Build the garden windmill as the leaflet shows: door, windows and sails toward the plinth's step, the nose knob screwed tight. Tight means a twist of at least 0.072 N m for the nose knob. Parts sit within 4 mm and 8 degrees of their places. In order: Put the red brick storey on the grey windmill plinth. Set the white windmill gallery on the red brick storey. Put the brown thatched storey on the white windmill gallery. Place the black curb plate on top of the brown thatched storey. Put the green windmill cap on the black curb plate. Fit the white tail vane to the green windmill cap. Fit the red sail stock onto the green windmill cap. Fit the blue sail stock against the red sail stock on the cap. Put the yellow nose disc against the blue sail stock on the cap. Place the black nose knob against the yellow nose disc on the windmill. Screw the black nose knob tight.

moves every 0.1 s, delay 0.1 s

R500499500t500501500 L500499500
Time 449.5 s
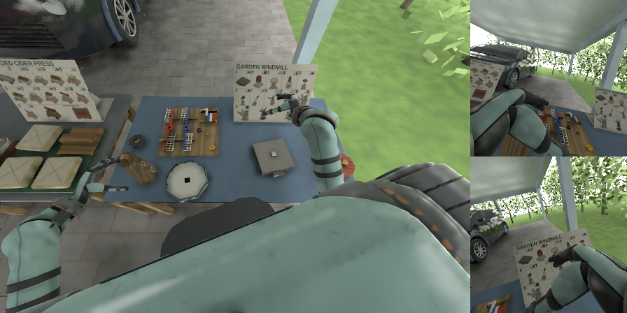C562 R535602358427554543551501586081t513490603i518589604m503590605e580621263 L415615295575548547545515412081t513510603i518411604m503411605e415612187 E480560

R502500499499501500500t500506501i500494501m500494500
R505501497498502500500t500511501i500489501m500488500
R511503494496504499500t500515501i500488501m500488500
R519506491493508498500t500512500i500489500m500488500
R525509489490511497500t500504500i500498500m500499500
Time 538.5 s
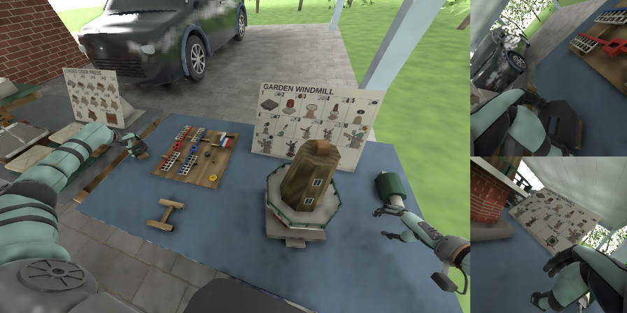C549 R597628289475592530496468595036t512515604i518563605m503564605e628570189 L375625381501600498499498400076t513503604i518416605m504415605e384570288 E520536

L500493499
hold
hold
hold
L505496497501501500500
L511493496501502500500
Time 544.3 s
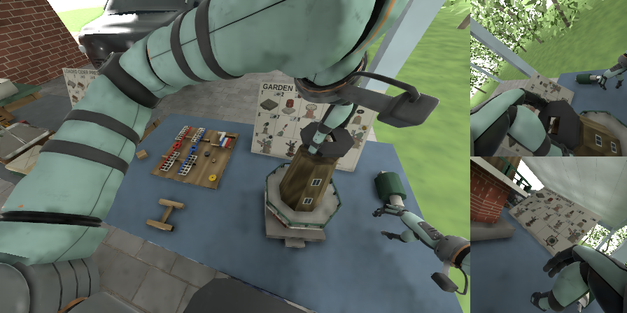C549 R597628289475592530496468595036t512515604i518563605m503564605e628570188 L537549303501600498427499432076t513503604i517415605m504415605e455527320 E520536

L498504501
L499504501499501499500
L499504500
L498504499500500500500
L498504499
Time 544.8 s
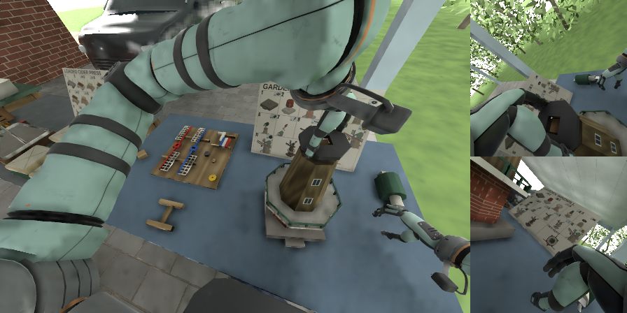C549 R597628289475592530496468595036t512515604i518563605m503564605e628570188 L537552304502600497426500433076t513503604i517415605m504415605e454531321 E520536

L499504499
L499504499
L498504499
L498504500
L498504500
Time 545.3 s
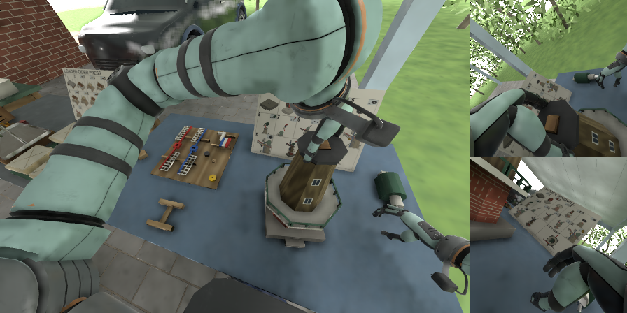C549 R597628289475592530496468595036t512515604i518563605m503564605e628570188 L537555304502600498426500433076t513503604i517415605m504415605e454532321 E520536

L498504500
L498504499
L498503499
hold
L499498499
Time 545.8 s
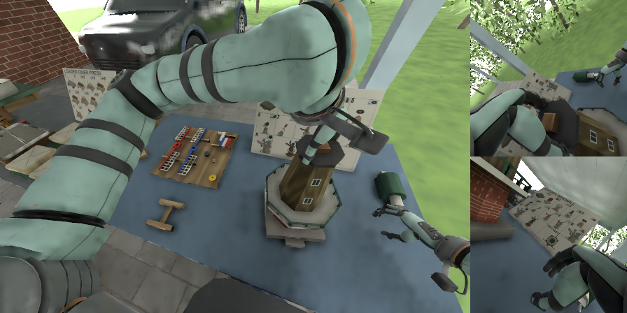C549 R597628289475592530496468595036t512515604i518563605m503564605e628570189 L537557304502600498426500433076t513503604i517415605m504415605e453534322 E520536

hold
L498499500
hold
L498499499
hold
Rt501499500i500501500m500501500 Lt499486501i500509502m500505501
R497497500500499499500t501493500i500507500m500507500 Lt499494501i500504501m500502500
R496496502501497498500t501488500i500513500m500512500 Lt500501500i499500500m500499500
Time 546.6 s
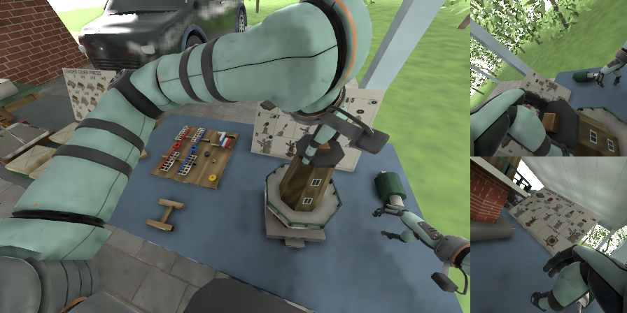C549 R597628289475592530496468595036t512515604i518563605m503564605e628570189 L537557304502600497426500433076t513503604i517415605m504415605e453534322 E520536

R494494505502494496500t500483500i500517500m500517500 L498496499i500499500
R491492507503492493500t500485500m500515499 L498491499t500502500i500499500m500498500
R492488511504489491500t500489500i500509500m500510500 L496485501t500502500i500499500m500498500
R496485514504486490500i500505500 L493480503500500499500t500503500i500498499m500496500
R504485514504487491500m500502500e508460530 L488482507500500498500t500505499m500497500
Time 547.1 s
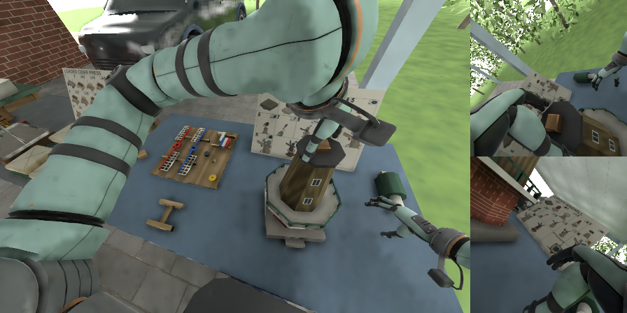C549 R594625293480593531480465592074t513496604i518582606m503583605e630566194 L536554304502600498426500433081t513506604i517413605m504413605e453531321 E520536

R511486513503490491500 L484489511501499497500
R513486513502491491500 L482494512501499496500
R513485514503488492500 L475500517501499495500i501497499
R517485516503486491500 L467507524502498494500e460527501
R519483519503486489500 L462511529502498493500e454535498
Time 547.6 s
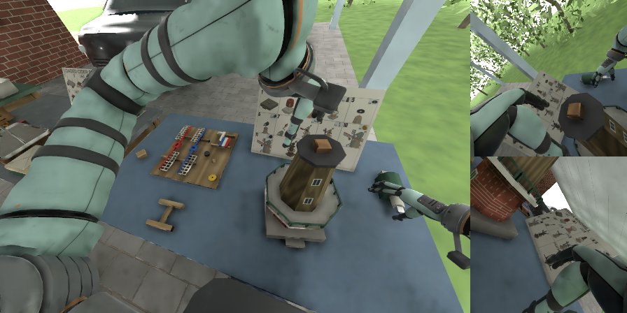C549 R601618301489594533454466582078t513494604i518585606m503585605e632559202 L527549311509600499427506432081t513511603i517414605m504410605e440533321 E520536

R519482520503486488500 L460513531501498493500i500497499e452536493
R519484519502486488500 L460515529501498494500e452535488
R519486517501486488500 L460516525502498494500
R518493512501486488500 L458518520502499495500
R516501507501486488500 L456520517501499496500
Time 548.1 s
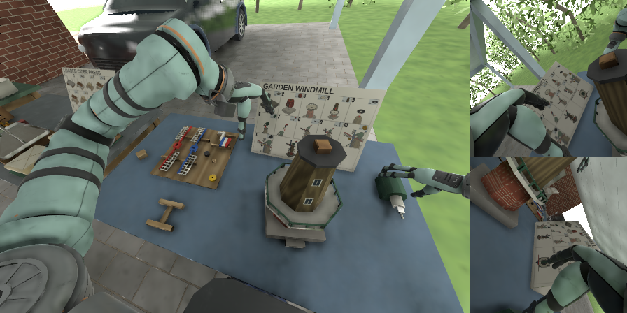C549 R613610311498594535429474566078t513494604i518585606m503585605e631565212 L509556325521598502430516430081t513511603i518412605m504410605e414551315 E520536

R515509504500486488500 L456522515500499496500e456523467
R514516501500486488500 L456523513500498496500e461523464
R512518500500487489500 L456524512501498497500e465521462
R511516499500489490500 L456525511501499497500e469522461
R508512498499492492500 L457525509500499496500e475525461
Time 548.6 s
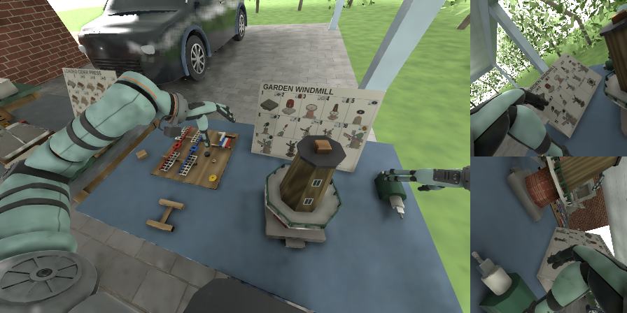C549 R624616316509592538409493540078t513494604i518585606m503585605e629570222 L482570336530595505434525429081t513511603i518411604m504410605e389564296 E520536

R505507498499495495500 L457524508500499496500e482528462
R502502499500498497500 L457524502500499497500e486528462
L458524494500498498500e489528460
L461523485500499498500
L462524478500499498500
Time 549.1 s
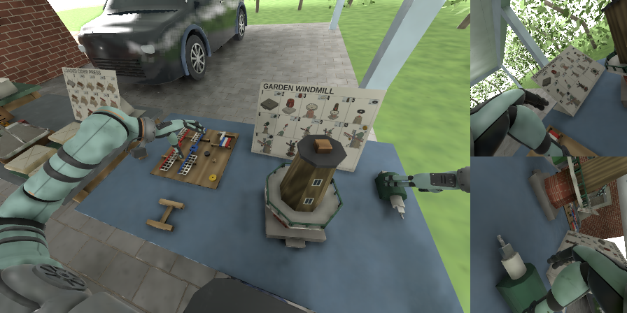C549 R627620315514591538405501532078t513494604i518585606m503585605e628571224 L459583338537593507437530428081t513511603i518411604m504410605e379578272 E520536

L465522477499499498500
L470519479
L478514485499500499500
L487508490
L494504494
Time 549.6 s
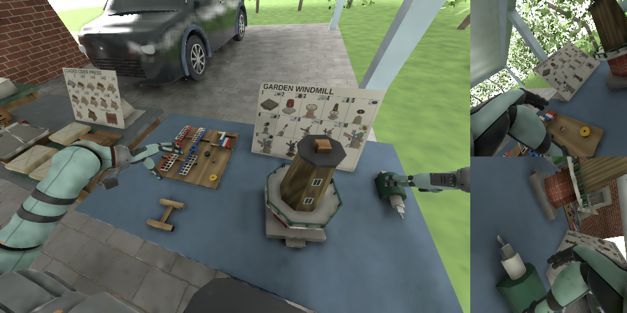C549 R627620316514591538405501532078t513494604i518585606m503585605e628571224 L441594328540591508439533428081t513511603i518411604m504410605e377589249 E520536

hold
L500499499500500500500
hold
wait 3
L501499499
hold
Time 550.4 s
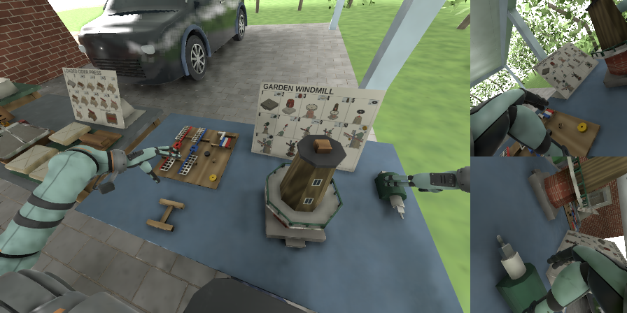C549 R627620316514591538405501532078t513494604i518585606m503585605e628571224 L440596326540591508439533428081t513511603i518411604m504410605e377589247 E520536

hold
R500503501
R501508503
R502514505
R502520507
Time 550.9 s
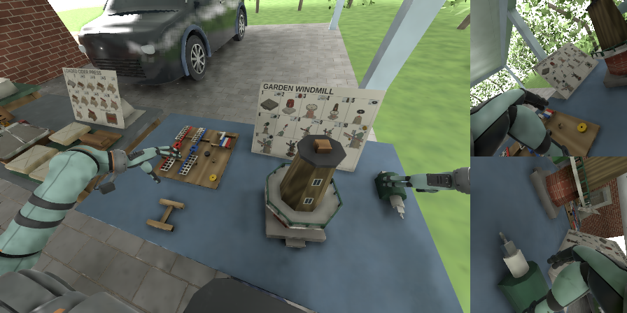C549 R627623317514591538405501532078t513494604i518585606m503585605e627572226 L440596326540591508439533428081t513511603i518411604m504410605e377590247 E520536

R502521507
R502518506
R501511504
R501505502
hold
